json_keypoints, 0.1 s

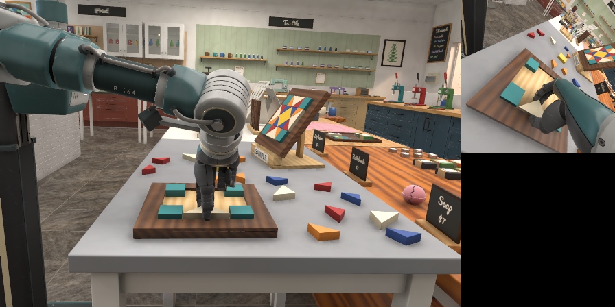R 478 -424 35, 0 0 -100, -3 100 0, 31, tips 15 25 124, 24 70 125, 6 71 126, -10 42 56, -22 42 51. Base. Camera 471 -978 261, 8 97 -22, 100 -7 5
{"arm": {"points": [477.6, -424.2, 155.0, 478.4, -449.4, 35.0, 477.1, -398.9, 35.0], "thumb": [14.6, 25.0, 124.0], "index": [24.0, 70.2, 125.4], "middle": [6.2, 70.8, 125.6], "ring": [-10.4, 42.4, 56.0], "little": [-21.9, 41.5, 50.6]}, "base": [0.0, 0.0, 0.000]}

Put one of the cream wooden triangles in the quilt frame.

{"arm": {"points": [477.0, -425.9, 154.1, 477.7, -452.7, 34.2, 476.5, -400.0, 34.0], "thumb": [14.6, 23.0, 124.0], "index": [23.9, 70.7, 125.3], "middle": [6.2, 71.5, 125.4], "ring": [-10.6, 42.6, 55.7], "little": [-21.5, 41.5, 50.6]}, "base": [0.1, 0.0, 0.000]}
